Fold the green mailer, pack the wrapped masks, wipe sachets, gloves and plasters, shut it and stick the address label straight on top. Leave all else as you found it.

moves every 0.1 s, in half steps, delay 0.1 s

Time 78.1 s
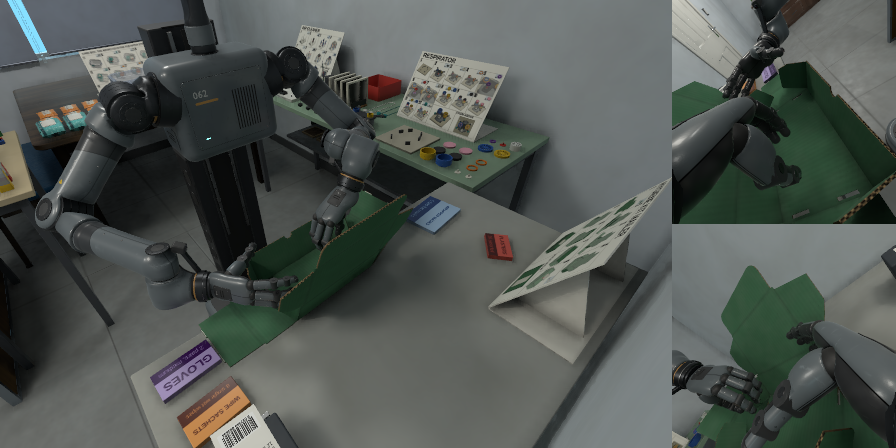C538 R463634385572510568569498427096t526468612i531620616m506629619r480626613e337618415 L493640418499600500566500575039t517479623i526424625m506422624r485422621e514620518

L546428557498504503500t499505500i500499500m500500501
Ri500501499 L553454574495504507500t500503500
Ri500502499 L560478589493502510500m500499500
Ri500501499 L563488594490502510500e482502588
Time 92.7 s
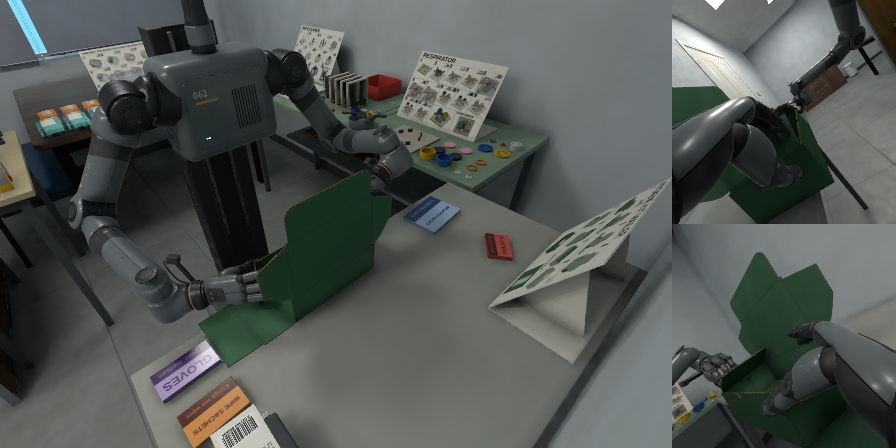C538 R454643394567516572572466440096t517505626i531624614m506629619r478641601e341628429 L499641438457583463562556555043t517483624i526423625m506424624r485423621e495632541

Li500499500
Rr500499501 Li500501500
hold
Rr500499501
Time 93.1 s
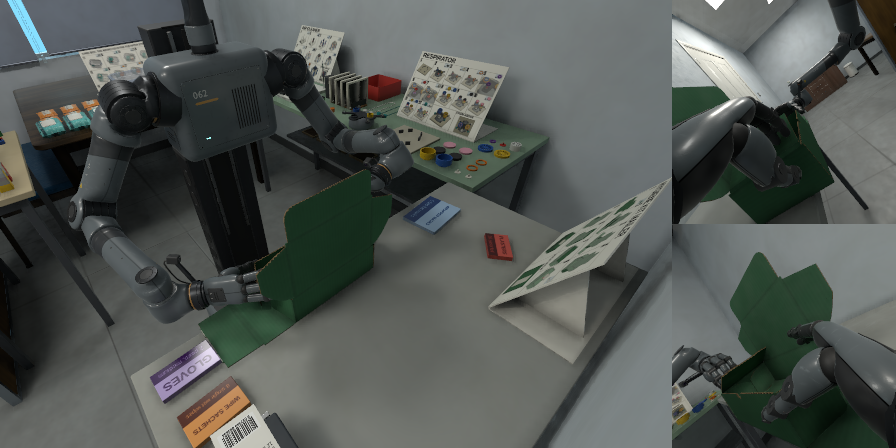C538 R454643393568516572572465440096t514499625i531624614m506629619r479641601e341628429 L499641438457583463562556555043t517483624i526422625m506424624r485423621e495632541

Li500501500
hold
Rr500499501 Li500501500
Lm500497501
Li500501500
hold
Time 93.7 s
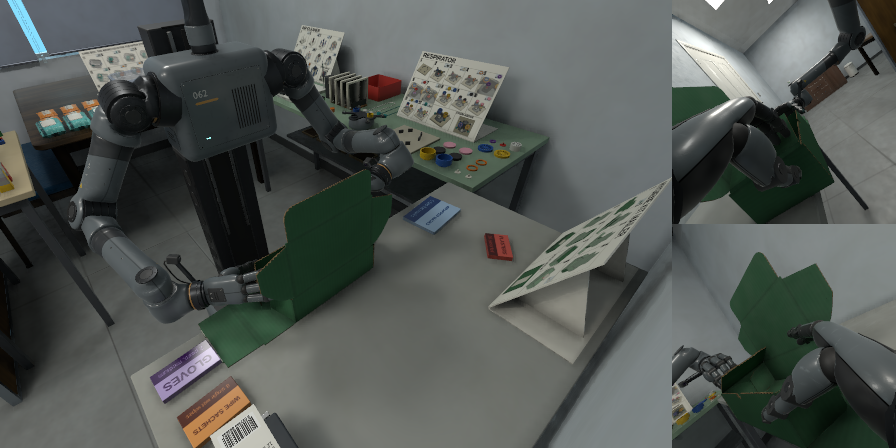C538 R454643393568516572572466440096t514499625i531624614m506629619r478641601e341628429 L499641438457583463562556555043t517483624i526423625m506424624r485423621e495632541

hold
Rt498490497
Rt498485495 Li500502499
Rt498486495
Rt499488495 Li500501500m500497502
Rt499491496 Li500499501
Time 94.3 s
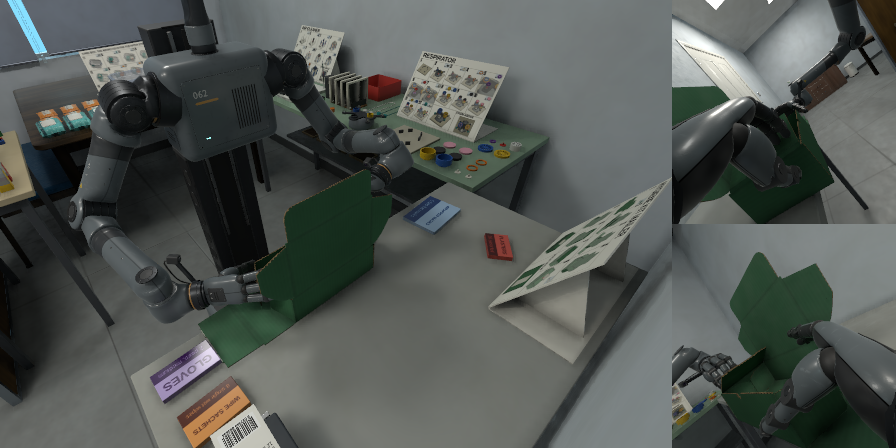C538 R454643394568516572572466440096t512486621i531624614m506629619r478641601e341628429 L499641438457583463562556555042t517483624i526425624m506424624r485423621e495632541

Rt499492496r500499501
Rt499493497
hold
Rr500500501 Lm500497501
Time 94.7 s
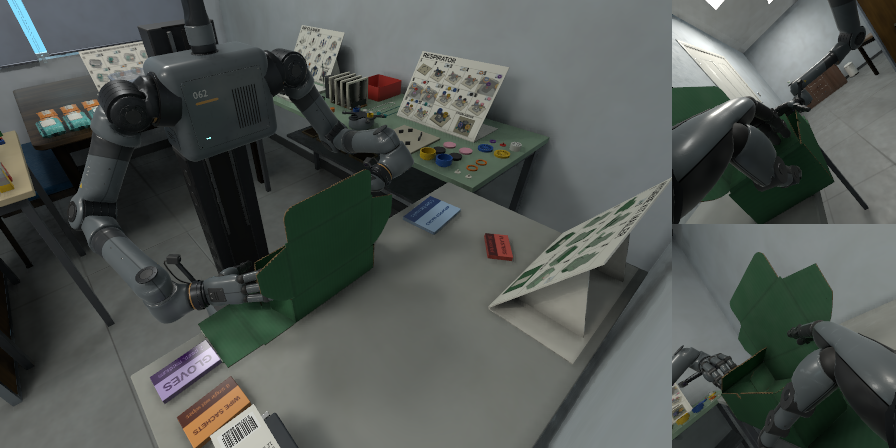C538 R454643394568516572572466440096t511477616i531624614m506629619r478642601e341628429 L499641438457583463562556555043t517483624i526424625m506424625r485423621e495632541

hold
Lm500497500
hold
hold
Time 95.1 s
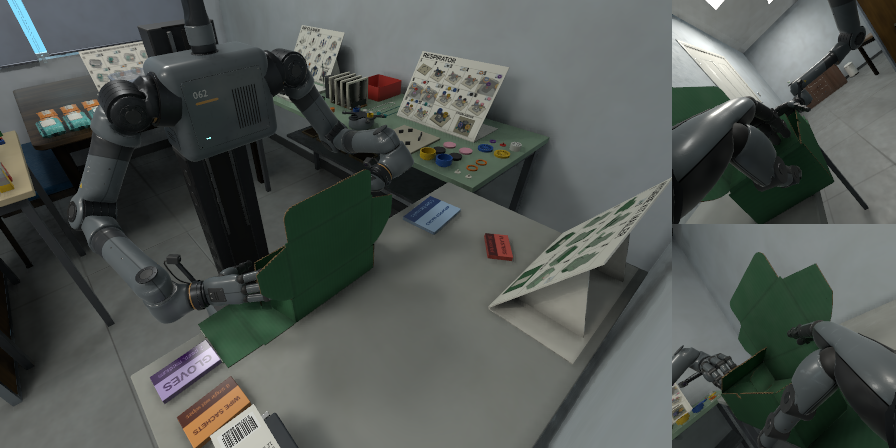C538 R454643393568516572572466440096t511477617i531624614m506629619r478642601e341628429 L499641438457583463562556555043t517483624i526424625m506424625r485423621e495632541

R500506500
R500502500
R501500498
R501500498 Li500500499
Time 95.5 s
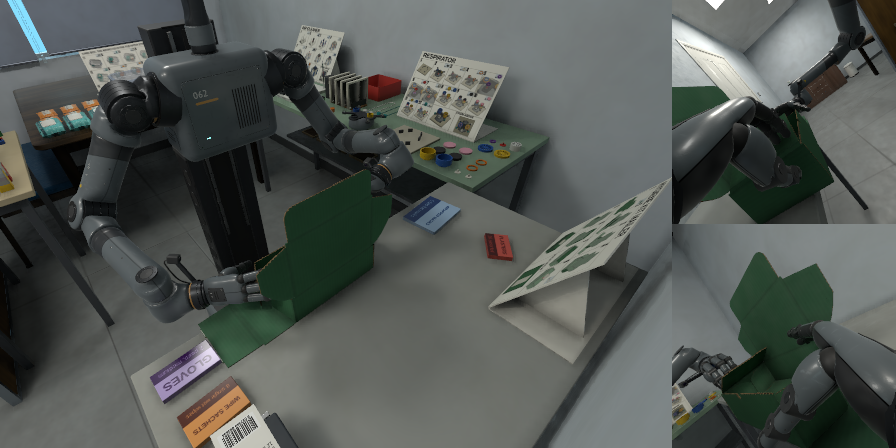C538 R454643394568516572572466440096t511476617i531624614m506629619r478641601e340628429 L499641438457583463562556555043t517483624i526424625m506423625r485423621e495632541

hold
R500502500r500501499
hold
Li500500501m500499501
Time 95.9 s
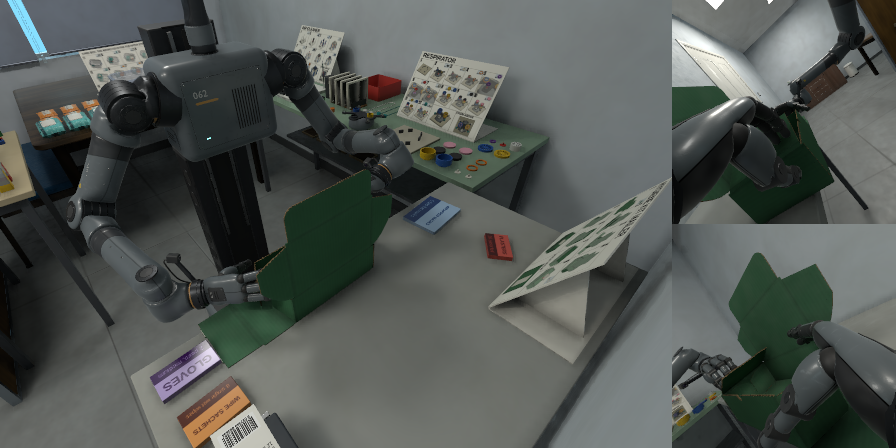C538 R454643393568516572572467439096t511476616i531624614m506629619r479641601e340628429 L499641438457583463562556555043t517483624i526424624m506422624r485423621e495632541

hold
Lm500500501
Rt500502501
hold
hold
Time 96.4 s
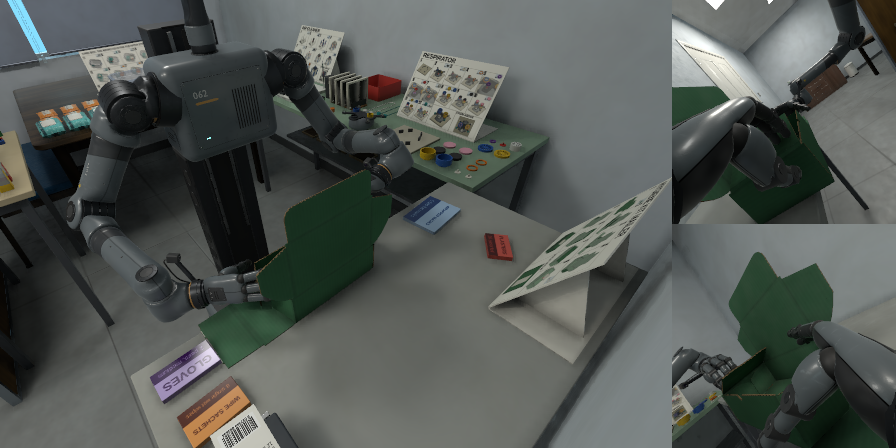C538 R454643393568516572572467439096t511475616i531624614m506629619r478642600e340628429 L499641438457583463562556555043t517483624i526424625m506422625r485423621e495632541

Lm500501500
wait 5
Li500499499m500501500
hold
hold
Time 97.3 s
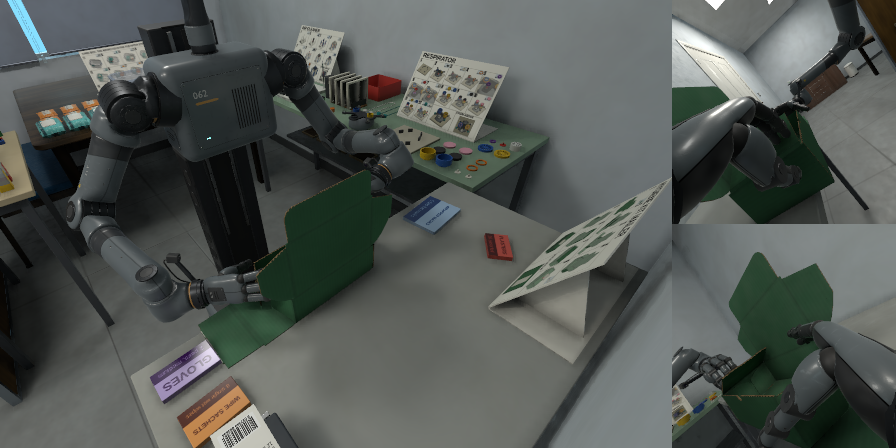C538 R454643393567516572572467439096t511477617i531624614m506629619r478642600e340628429 L499641438457583463562556555043t517483624i526424625m506423625r485423621e495632541

Lm500502500
hold
hold
R500500497
R500498497
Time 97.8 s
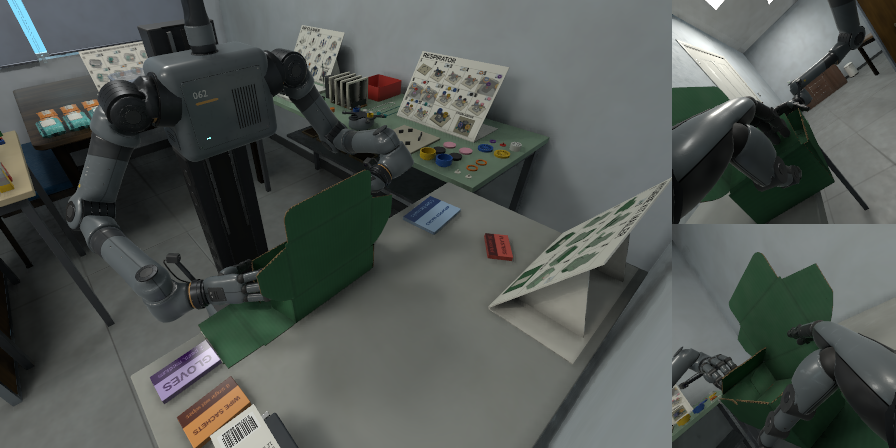C538 R454643393567516572572467439096t511477617i531624614m506629619r478642600e340628429 L499641438457583463562556555044t517483624i526423624m506423625r485423621e495632541

R500498500
hold
R500500500
Lm500502501
hold
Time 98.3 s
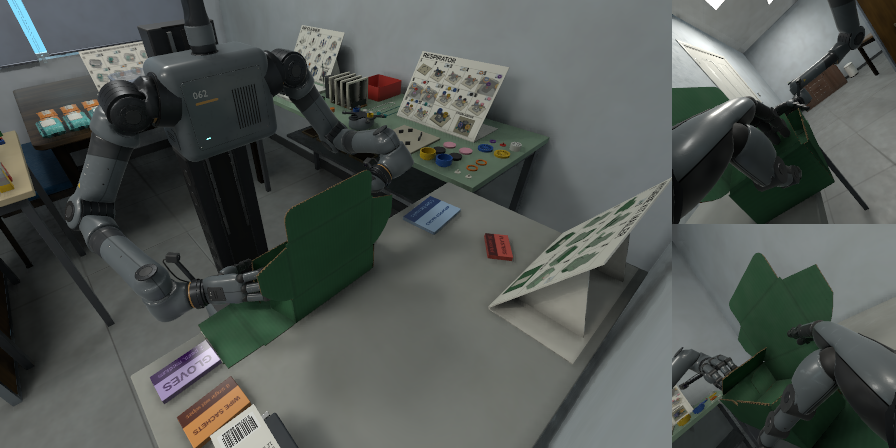C538 R454642393567516572573468439096t511477617i531624614m506629619r478642600e340627429 L499641438457583463562556555043t517483624i526423624m506423624r485423621e495632541

hold
R500500500 Lm500502500
R499500502
R499500502
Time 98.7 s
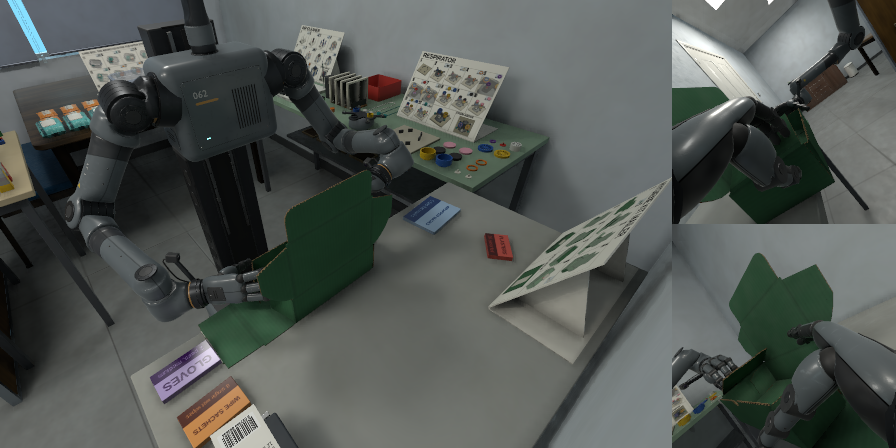C538 R454642393567516572573468439096t511477617i531624614m506629619r478642600e340627429 L499641438457583463562556555043t517483624i526423624m506423625r485423621e495632541

hold
Lm500502499
R500500500
Rt502514505
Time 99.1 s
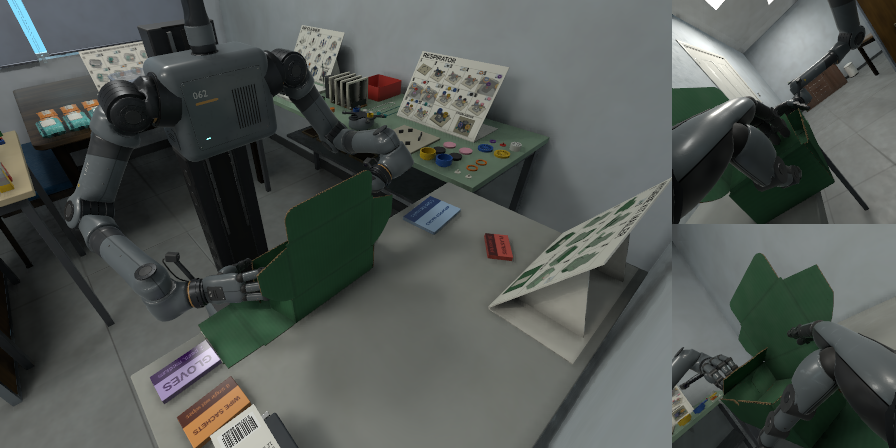C538 R454642394567516572573468439096t511477617i531624614m506629619r478642600e339627429 L499641438457583463562556555043t517483624i526423624m506423625r485423621e495632541

Rt501510504 Lm500502500
Rt501506503
Rt500498500
Rt500499500
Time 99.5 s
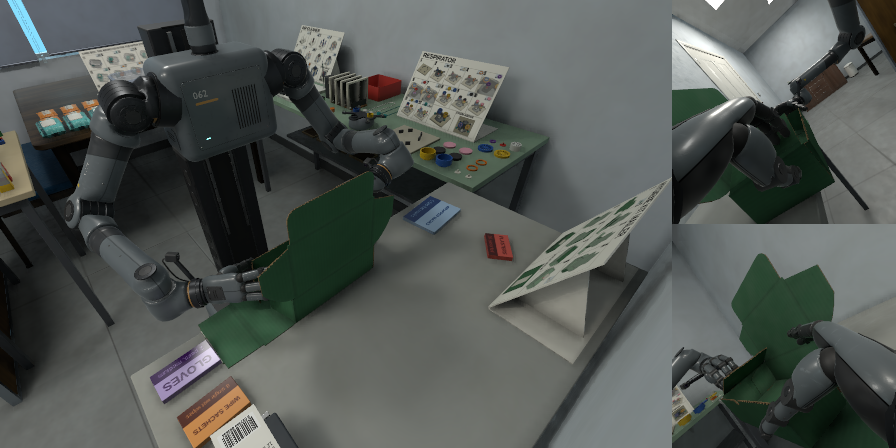C538 R454642394567516572573468439096t513487621i531624614m506629619r478642600e339627429 L499641437457583463562556555043t517483624i526423624m506424624r485423621e495632541

Rt500504501
Rt501504501
hold
Rt500498500
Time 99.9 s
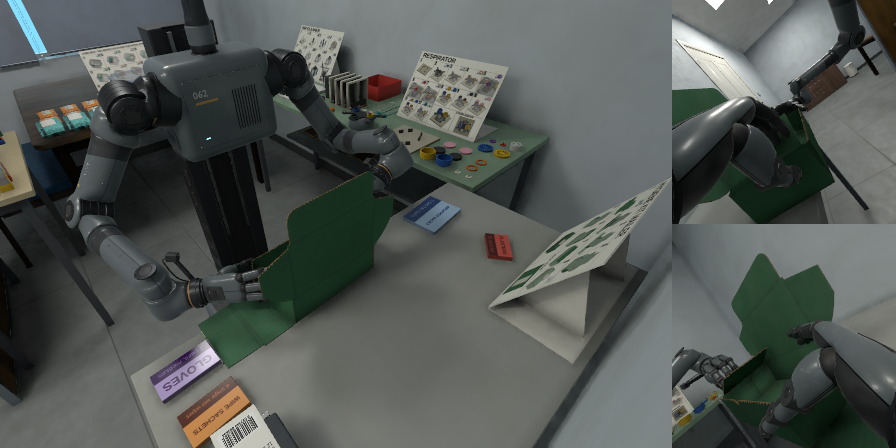C538 R454642394567516572573468439096t513488622i531624614m506629619r478642600e339627429 L499641437457583463562556555043t517483624i526423624m506424624r485423621e495632541

hold
hold
Rt499500500
Rt500498499
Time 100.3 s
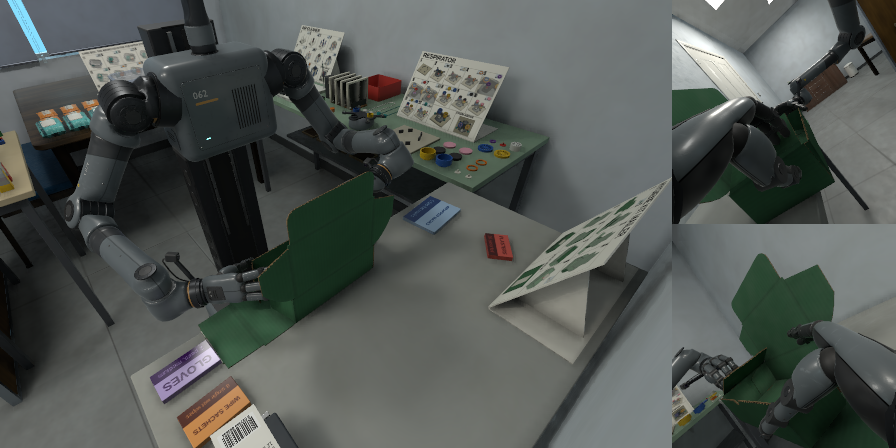C538 R454642394567516572573468439096t512486621i531624614m506629619r478642600e339627429 L499641437457583463562556555043t517483624i526423624m506424624r485423621e495632541

Rt500501500
Lm500502501
Rt500499500
hold
Rt500499500 Lm500502500
Rt500504501
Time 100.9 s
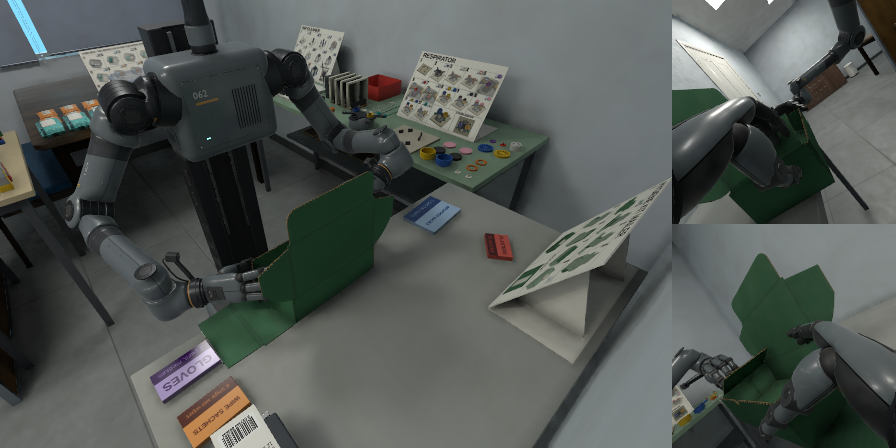C538 R454642394567516572573468439096t512486621i531624614m506629619r478642600e339627429 L499641438457583463562556555043t517483624i526423624m506424625r485423621e495632541

Rt501505502
hold
Rt501500500
Rt500501500
Rt499500500 L498506499503500500500
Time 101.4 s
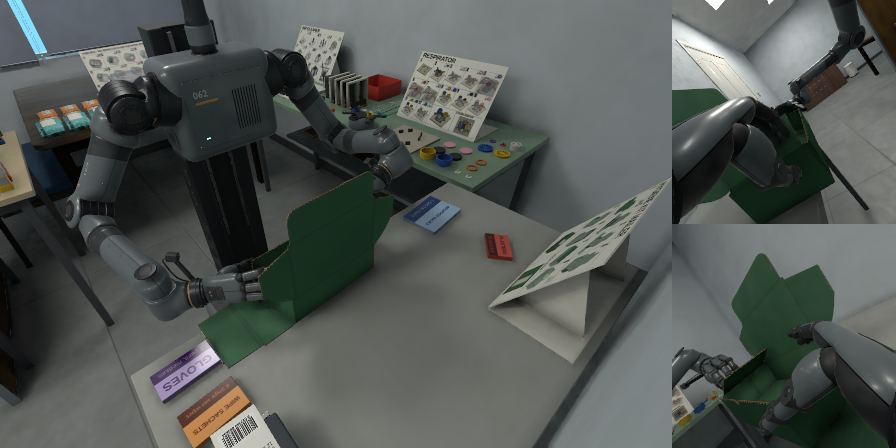C538 R454642394567516572573468439096t513490622i531624614m506629619r478642600e339627429 L499641437457583463562556555043t517483624i526423624m506424625r485423621e495632541

Rt499498499 L490512490510498490500m500501499
Rt500498499 L481520482518498481500
Rt500499500 L481522482522498476500
Rt500498499 L484522484523498477500m500499501
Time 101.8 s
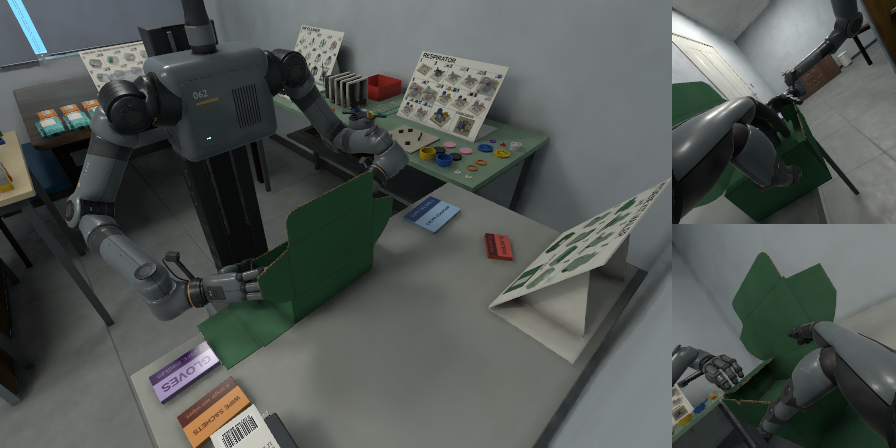C538 R454642394567516572573468439096t513488622i531624614m506629619r478642600e339627429 L497643436463587468565549558042t517483624i526423624m506425623r485423621e496631540

L489520487525498476500m500499502
L491518491523498475500
Rt500498500 L495516494522500476500i500501501
Rt500498500 L495518494522500476500
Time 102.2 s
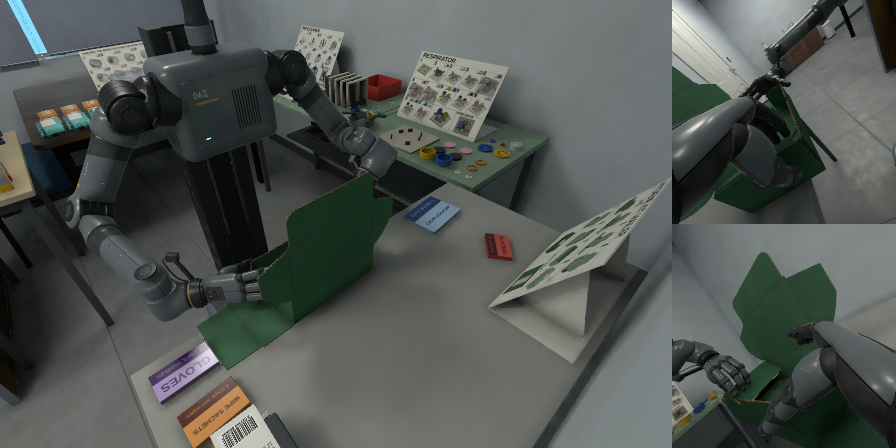C538 R454642394567516572573468439096t512486621i531624614m506629619r478642600e339627429 L495647433480596483571526566044t517483624i526423624m506423625r485423621e501628538

L493524493522500476500
Rt500503501 L493526493521500478500
Rt501506502 L495518497515500486500
hold
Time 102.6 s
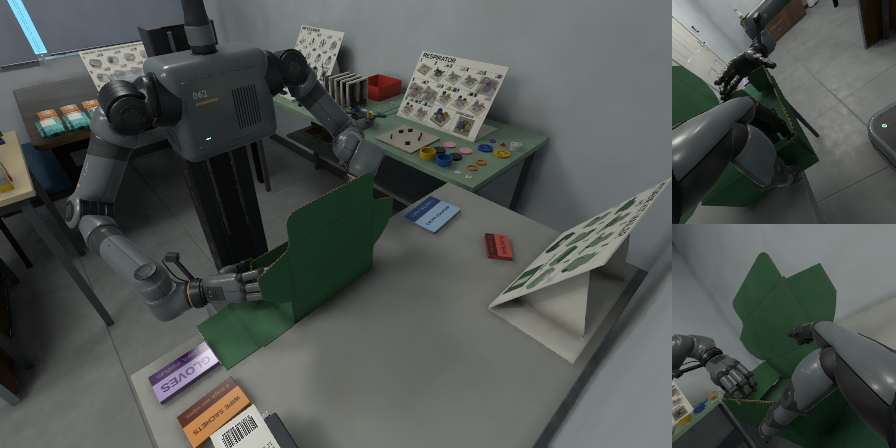C538 R454642394567516572573468439096t513487621i531624614m506629619r478642600e339627429 L494652432498600500573501568043t517483624i526424625m506424625r485423621e506626532

Rt500502500 L502500501
Rt500498499
hold
Rt500498500 Li500500499
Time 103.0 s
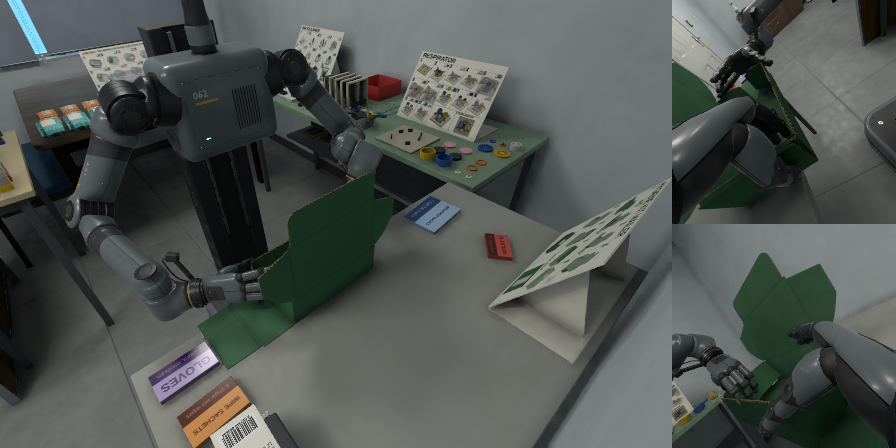C538 R454642394567516572573468439096t513489621i531624614m506629619r478642600e339627429 L494652432499600501573500568043t517483624i526424625m506424625r485423621e507626531

Rt500498500 Lt500497500i500501500r500503500
L503504500t500495500i500501500r500505500
Rt500503501 L504506501i500500501r500505500
Rt500504501 L507506500t500496500i500499500r500506500
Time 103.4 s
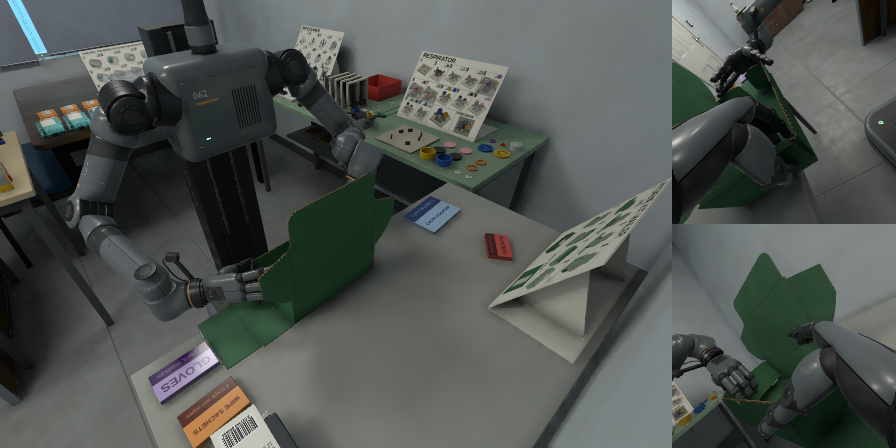C538 R454642394567516572573468439096t513487621i531624614m506629619r478642600e339627429 L494652432499600501573500568040t517481624i526424625m506424625r485425621e507626531

Rt500504501 L509508501t500496500r500501500
Rt500501500 L509508501t500501500i500502500r500501500
Rt500498499 L509508501t501489498i499510499m500504499r500503499
Rt500498500 L509508501t501486497i499511498m500506499r500503499
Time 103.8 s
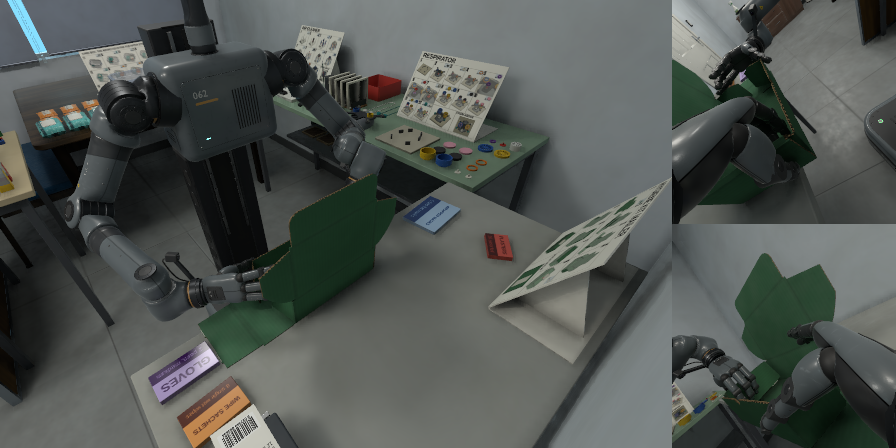C538 R454642394567516572573468439096t513491622i531624614m506629619r478642600e339627429 L496654433499600501574500568037t517477624i526423625m506424625r485428621e507626532

Rt500498500 L508508503t500489498
Rt500498500 L503506502t500491498i500506499m500504499r500502500
L502506501t500492498i500507499m500503499r500501500
Rt500501500 L502504501t501491498i499507499m500503499r500501500
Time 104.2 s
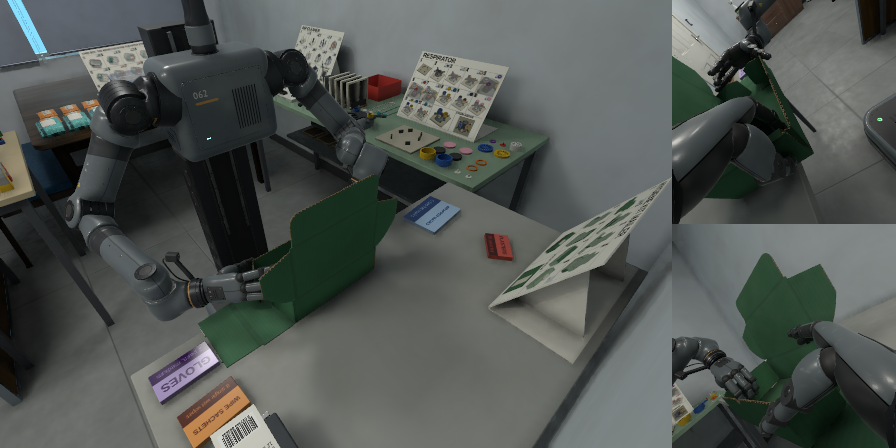C538 R454642394567516572573468439096t513488622i531624614m506629619r478642600e339627429 L497655433499600501573500568021t517469622i525432624m506430624r485431621e507625532

L502504501t501491498i500507499m500503500r500501500
Rt500501500 L502506501t501491498i500507499m500503500
Rt500498499 L502506501t500491497i500507498m500504500r500502500
Rt500498500 Lt500490497i500507498m500504499
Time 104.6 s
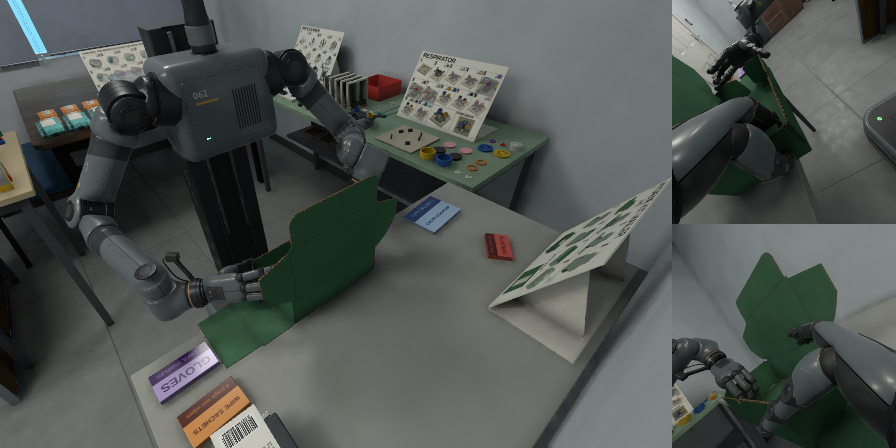C538 R454642394567516572573468439096t513489622i531624614m506629619r478642600e339627429 L498656434499600501573500568011t518463621i525437624m506434623r486432621e507625533

Rt500498500 Lt501490497i500507498m500504499r500502500
Rt500498500 Lt501491497i500507498r500502500
Rt500502501 Lt501490497i499508498m500503500r500502500
Rt500505501 Lt501488496i499509497r500502500
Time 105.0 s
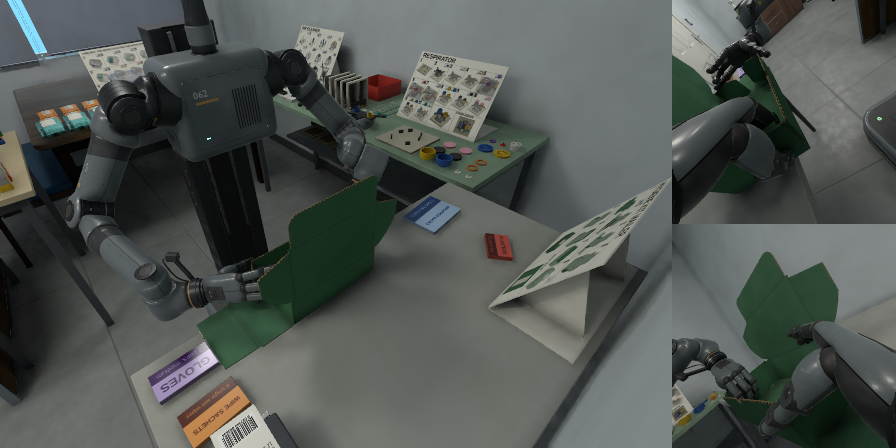C538 R454642394567516572573468439096t513486621i531624614m506629619r478642600e339627429 L498656434499600501573500568005t517460620i525439623m506438623r486435621e507625533

Lt502487496i499510497m500504499r500502500
Rt500503501 Lt502486495i499511497m500505499r500502499
Rt500498500 Lt502484494i499512496m500505498r500503499
Lt502483493i499513496m500506498
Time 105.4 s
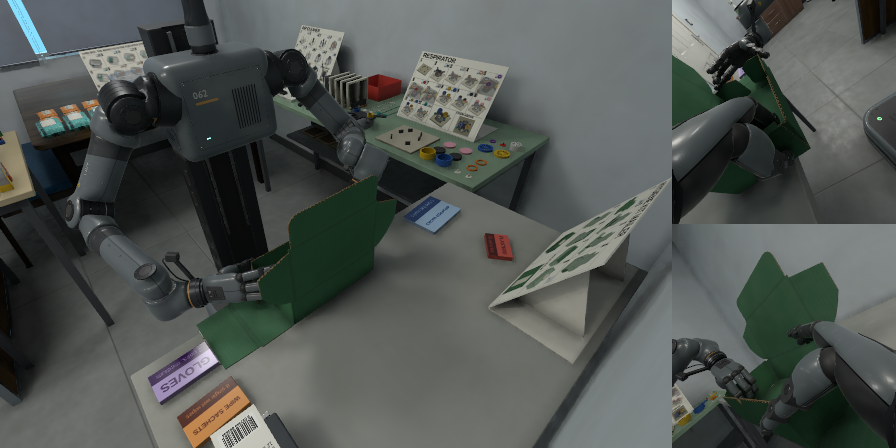C538 R454642394567516572573468439096t513491623i531624614m506629619r478642600e339627429 L498656434499600501573500568004t517460621i525440624m506439623r486437620e507625533

Rt500498499 Lt502481492i499513495m500506497r500501500
Lt503480492i499514495m500507497r500501500
Lt503479491
Rt500498499 Lt503478490i499515494m500508497r500502500
Rt500498500 Lt502483493i499512496m500506498
Rt500498500 Lt501494498i500504499m500502499r500501500
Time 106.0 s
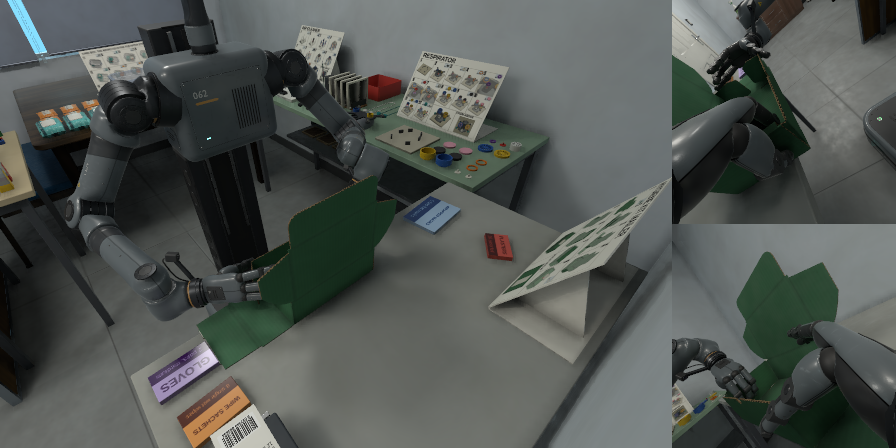C538 R454642394567516572573468439096t513488621i531624614m506629619r478642600e339627429 L498656434499600501573500568004t517460621i525440624m506439623r486438620e507625533

Rt500498500 Lt500501500i500499500m500499500r500499500
Rt500502501 L501504498t500501500i500499500m500498500r500498500
Rt501505501 Lt500501500i500498500m500498500r500497500
Lt500502500i500498500m500497500r500497500
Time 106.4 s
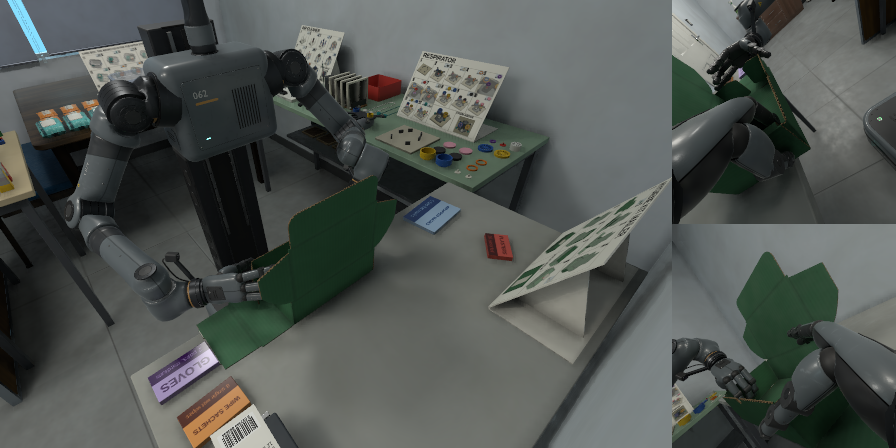C538 R454642394567516572573468439096t513486621i531624614m506629619r478642600e339627429 L498656434499600501573500568007t517462622i525439624m506438623r486437620e507625533

Rt500503501 Lt500508500i501494500m500494500r499494500
Rt499498500 Lt500515501i501489500m500489500r499491500
Rt499498500 Lt500514502i501489500m500488501r499494500
Li501491500m500490501
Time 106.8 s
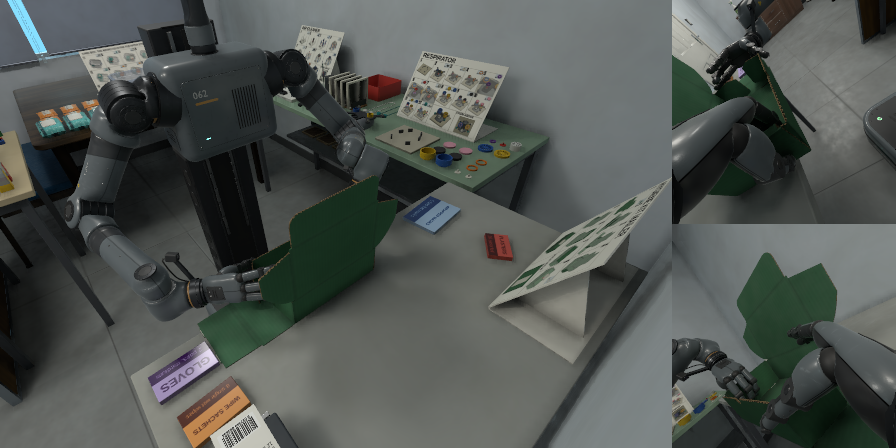C538 R454642394567516572573468439096t513491623i531624614m506629619r478642600e339627429 L498656433499600501573500568022t517470622i525431624m506431624r485431620e507626533

Lt500503501m500498501r500500501
Li500502500m500504500
Li500504500
Rt500501500 Li500504500
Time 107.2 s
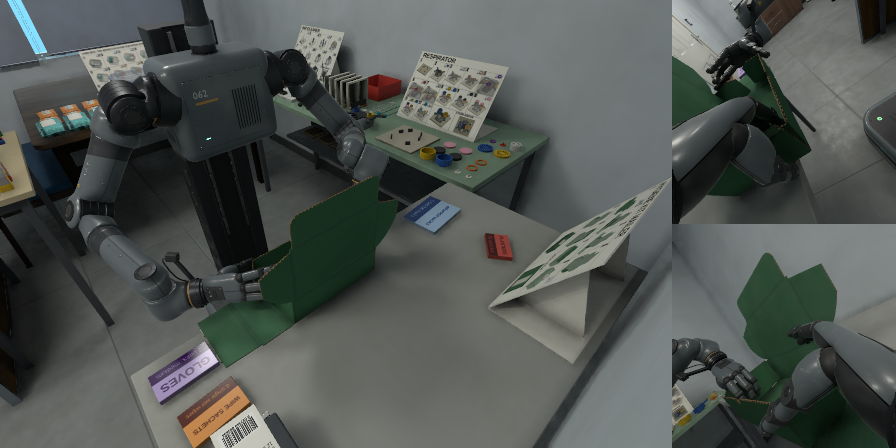C538 R454642394567516572573468439096t512489622i531624614m506629619r478642600e339627429 L498656433499600501573500568038t516479624i526424624m506424625r485427621e507626533

Lm500502500
Rt501500500
Rt500498500
hold
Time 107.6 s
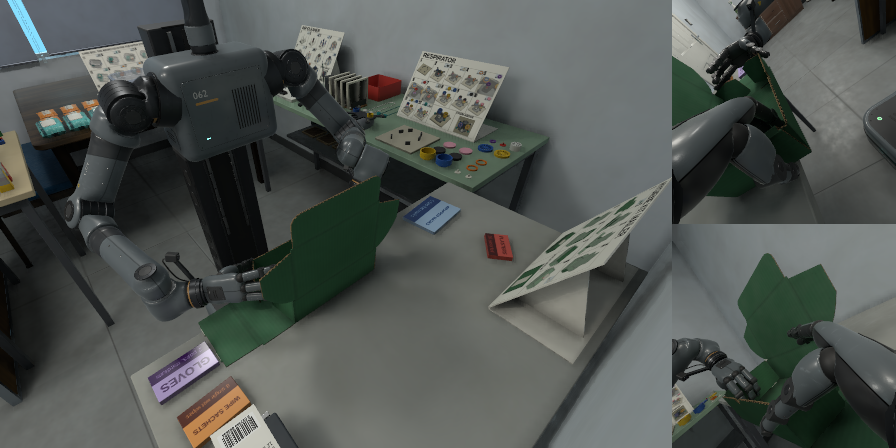C538 R454642394567516572573468439096t513489622i531624614m506629619r478642600e339627429 L498656434499600501573500568035t516479624i526427624m506427625r485427621e507626533

Rt500499500 Lm500502500
Rt500504501 L500500503
Rt500504501
L499500502
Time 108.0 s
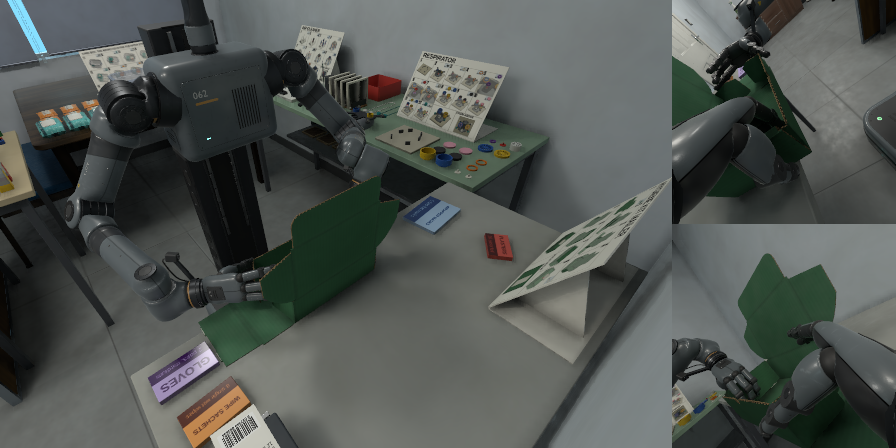C538 R454642394567516572573468439096t513489622i531624614m506629619r478642600e339627429 L498656434499600501573500568035t516479624i526427624m506428625r485428621e507625533

Rt500499500
hold
hold
Rt500501500 L502500501500502500500t500495500i500504500r501506500
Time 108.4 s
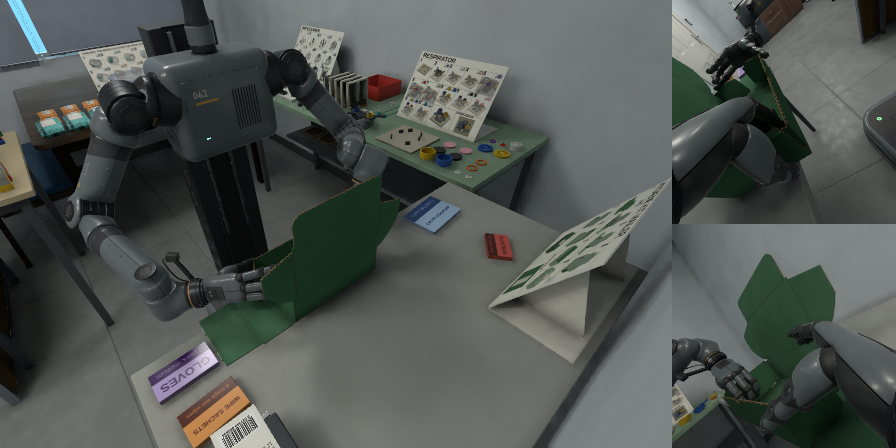C538 R454642394567516572573468439096t513491623i531624614m506629619r478642600e339627429 L498656434499600501573500568034t516479624i526427624m506428625r485428621e507625533

L504500501
Rt501500500 L507500500500502500500t500495500i500504500r500501500
Rt500498499 L506500499500502500500t500495500i500504500
Rt500498500 L506500499500502500500i500504500
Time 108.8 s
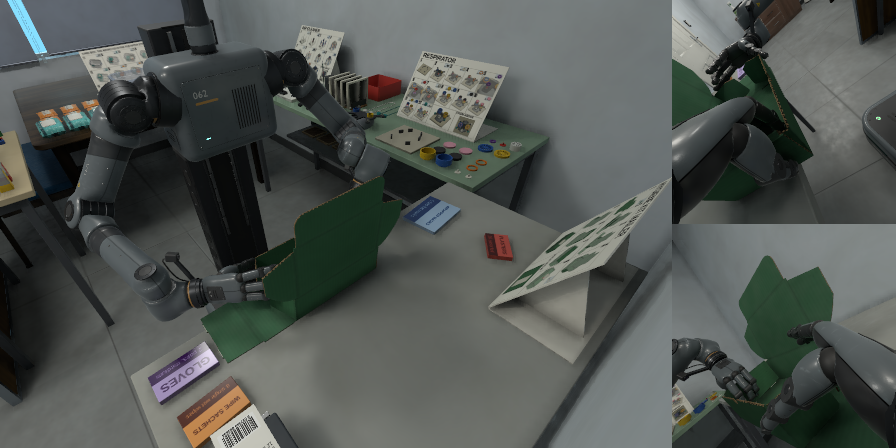C538 R454642394567516572573468439096t513491622i531624614m506629619r478642600e339627429 L498656434499600501574500567028t516474624i526431624m506429625r485431622e507625533

Rt499498500 L506500499500502500500t501494498i500503499m500502499r500502499
Rt499498500 L503500500500502500500t502481494i499510497m500506498r500504499
Rt500501500 Lt504470488i499516495m500509497r500505499
Rt501504501 Lt503471487i499517494m500509497r500504499
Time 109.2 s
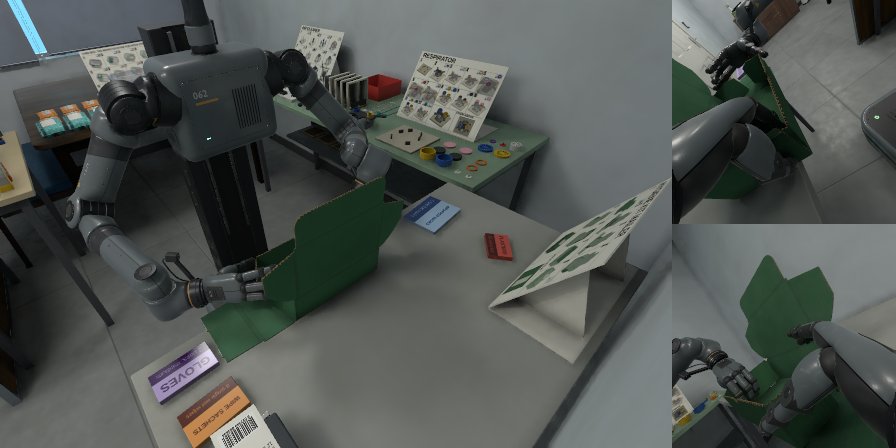C538 R454642394567516572573468439096t513489622i531624614m506629619r478642600e339627429 L499656434499600501575500566019t517468623i525434624m506431624r486432621e508625533

Rt500501500 Lt502480491i499516494m500508498r500504499
Rt500498500r500499500 Li499518494
Lt503481491i499518493m500507498r500503500
Lt503479490i498519493m500508498
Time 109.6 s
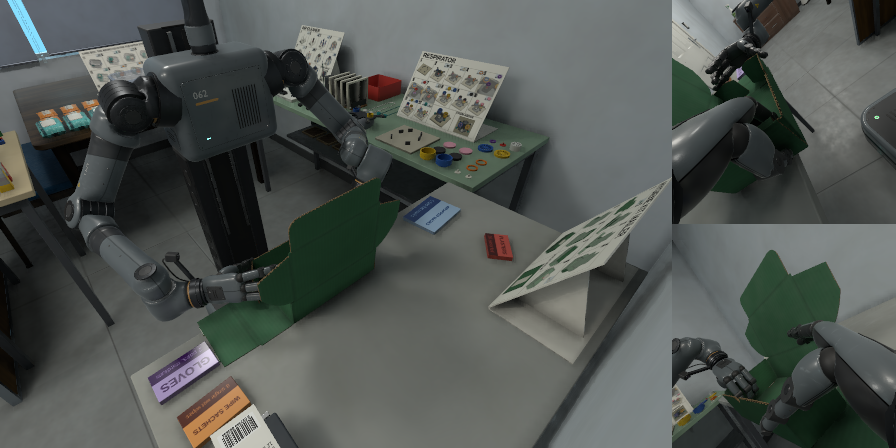C538 R454642394567516572573468439096t513490622i531624614m506629619r478642600e339627429 L499656434499600501575500566004t517458620i525438623m506437622r486436620e508625533

Rr500501499 Lt503478490
Lr500503499
Rr500501499 Lt503476489i498519492m500508497
hold
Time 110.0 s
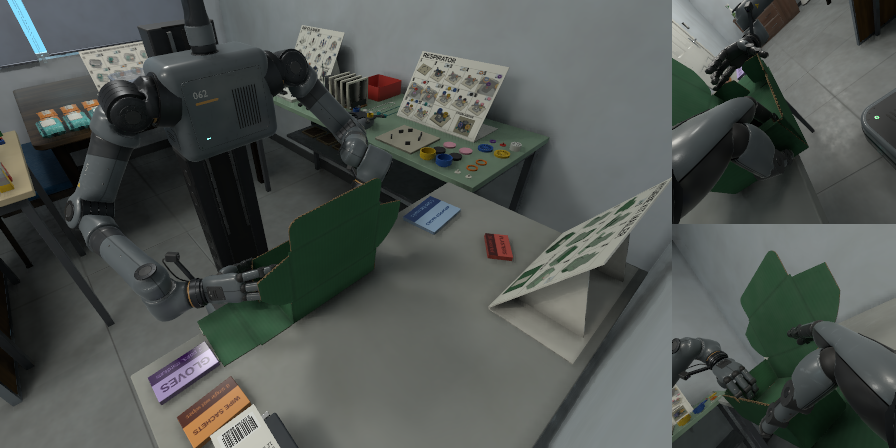C538 R454642394567516572572467439096t513488622i531624614m506629619r478642600e339627429 L499656434499600501575500566003t517459621i525440624m506439623r486437620e508625532

hold
R494488501t504508502i498477511m500472506r504460521
R487474501500500503500t504513502i497472511m500467506r505454521
R482470497495498507500t503513502i498476508m500473503r504461513
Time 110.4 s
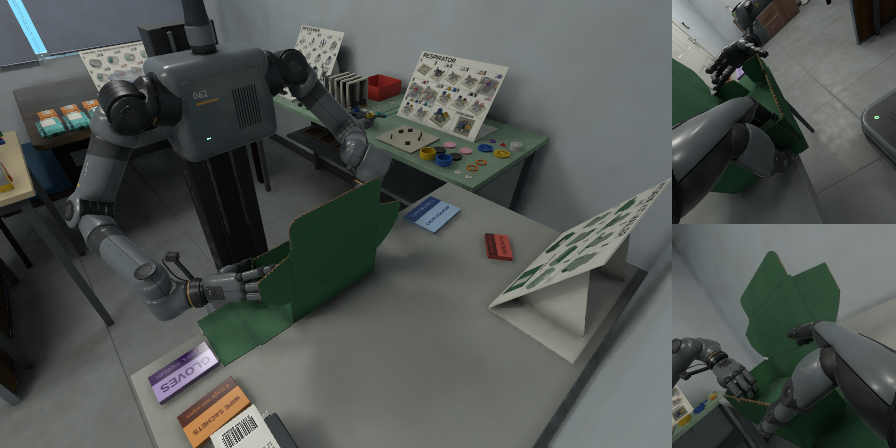C538 R453641394568516572573468439096t514489622i530619617m506622622r479634608e339627429 L499656434499600501575500566003t517459621i525440624m506439623r486438620e508625532

R483470490491498513500i499489501m500489500r501484502 L500498500
R484472481486498520500i500495498m500496500e466450459 Lm500509496r500503499
R486474475482498526500t500502499m500495500r500495500
R487474474478496528500t500499499i500501499m500495500r500496500
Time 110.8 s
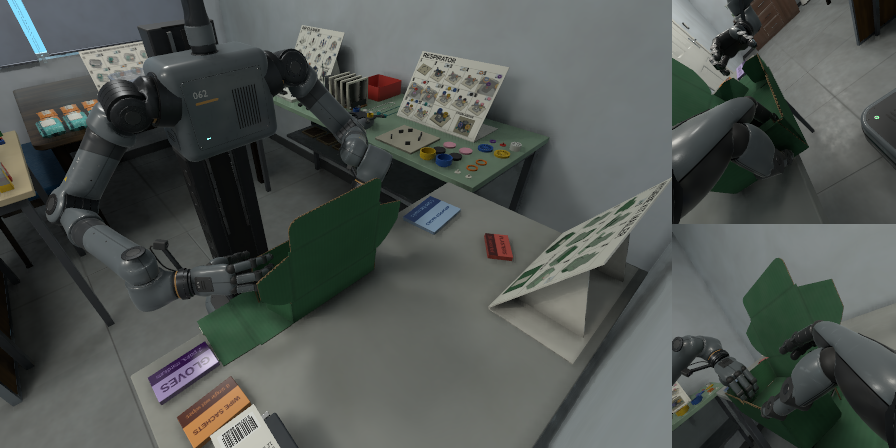C538 R450635392565527571576471442074t517503625i528592626m506595625r483594621e332619424 L499656434499600501575500566003t517459621i525440624m506439623r486438620e508625532

R492474477476496527500t500501499i500498500m500496500r500496500
R504476488475490521500t500499500m500500499
R517480497473484518500t500509500i499492500m500498499 Lt503477490
R523484502472480515500t500502500i500499500m500499500
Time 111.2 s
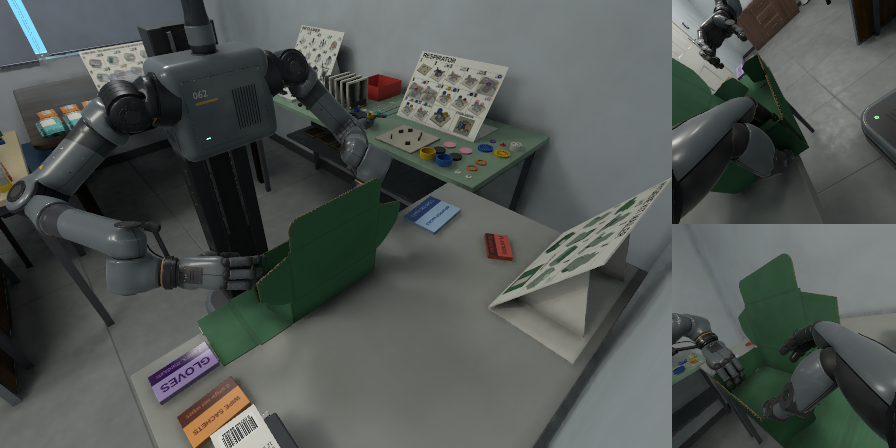C538 R448631387554551567584477450070t517503624i527589625m506590625r484590621e328606413 L499656434499600501575500566003t517459621i525440624m506439623r486438620e508625532

R525484506474478513500t500509500i500497500m500497500
R525484506472478512500t500496500i500503500m500500501
R525482506472478512500
R527482507472478512500m500501500
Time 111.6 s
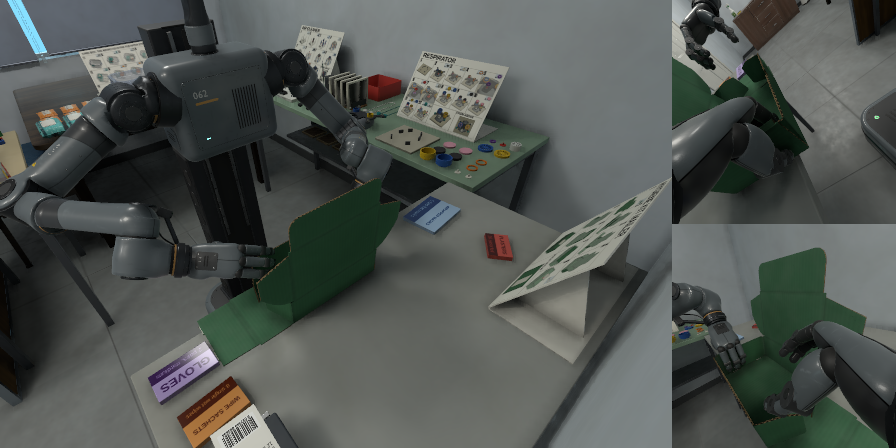C538 R453628388537569562593478469061t517509624i527586625m506588624r484589621e333600403 L499656434499600501575500566003t517459622i525440624m506439623r486438620e508625532

R527482507472480512500 Lm500510495
R526482508473480510500
R527484510473478510500
R533490516474476506500
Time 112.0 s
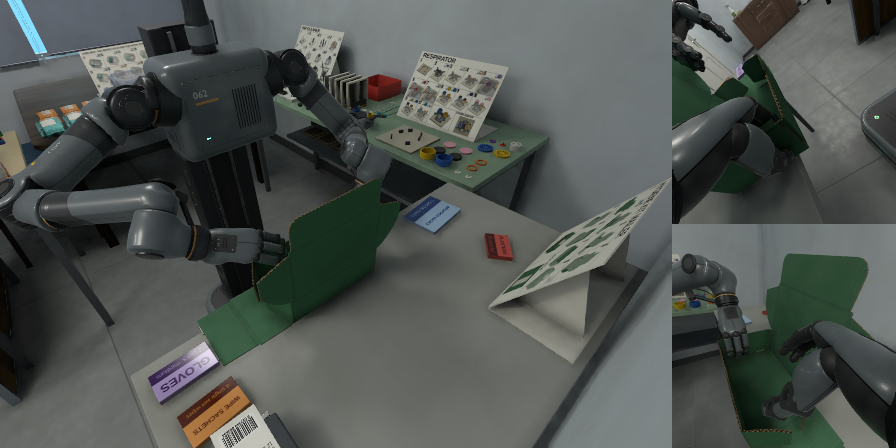C538 R457625388523582553597482486068t517504624i527588625m506589624r484589621e341596394 L499656434499600501575500566003t517459622i525440624m506439623r486438620e508625532

R540496523474476499500
R545500527475474494500
R545500527474474492500
R543502526474474492500
